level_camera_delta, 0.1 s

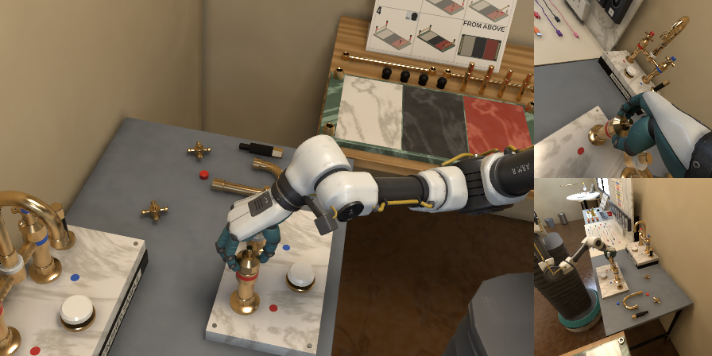R 34 778 620, -1 100 -1, -97 -1 -23, 34, tips 15 22 124, 24 71 125, 6 71 125, -10 42 57, -22 41 51. Base. Camera 938, 6 69 73, 100 -8 0

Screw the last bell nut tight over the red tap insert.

R501500500500544499485t501516496i499490498m501492497r500499500l501499501 B500500500
